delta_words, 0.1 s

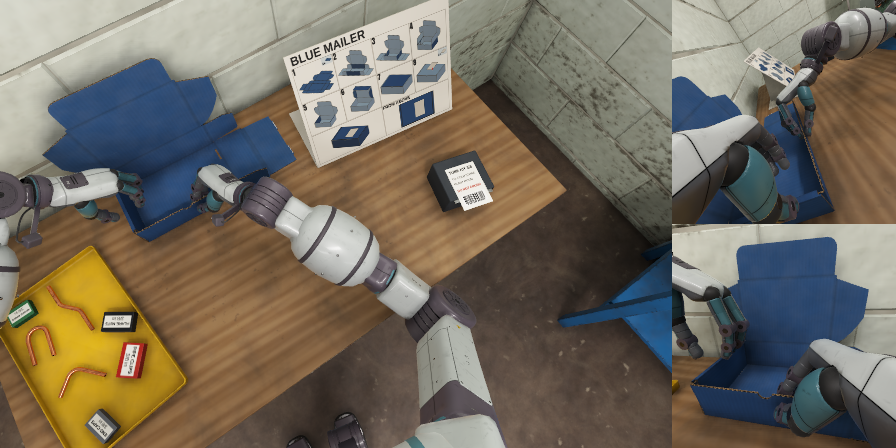R -334 916 378, -57 81 -14, -43 -15 89, 0, tips 22 48 152, 31 65 155, 6 66 154. L -483 851 339, 6 100 1, -76 5 -65, 40, tips 21 -28 153, 29 -88 155, 6 -88 154. Base. Camera 978, 0 94 33, 100 0 0

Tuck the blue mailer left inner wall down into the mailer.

R right 7 down 2 near 21 cw 1t500526489i497477489m500491495 L right 18 up 1 near 16 ccw 8 tipright 4 close 1t501501499i500500500m500500500 B500500500
